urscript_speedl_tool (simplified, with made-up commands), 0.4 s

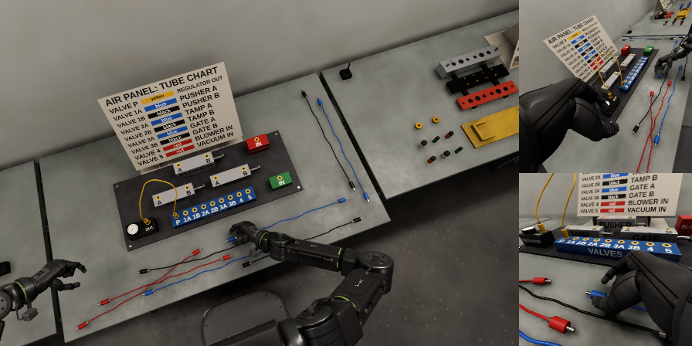R -101 1191 198, -67 71 -22, -33 -3 94, 14, tips 12 21 104, 13 58 105, 6 37 62, -8 34 56, -18 33 50. L -499 951 49, 41 91 -11, -26 0 -97, 14, tips 13 -21 104, 13 -58 105, 6 -37 63, -8 -34 55, -18 -33 50. Base. Camera 1220, -1 94 35, 100 1 0

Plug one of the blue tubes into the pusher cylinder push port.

right: speedl(in_tool([-0.019, -0.001, 0.026, 0.00, 0.00, 0.00]), a=5)
right: rq_move(211)
right: set_thumb([0.000, 0.000, 0.000])
right: set_index([0.000, 0.000, 0.000])
right: set_middle([0.000, 0.000, 0.000])
right: set_ring([0.000, 0.000, 0.000])
right: set_little([0.000, 0.000, 0.000])
left: speedl(in_tool([0.000, 0.000, 0.000, 0.00, 0.00, 0.00]), a=5)
left: rq_move(211)
left: set_thumb([0.000, 0.000, 0.000])
left: set_index([0.000, 0.000, 0.000])
left: set_middle([0.000, 0.000, 0.000])
left: set_ring([0.000, 0.000, 0.000])
left: set_little([0.000, 0.000, 0.000])
set_base([0.000, 0.000, 0.000])
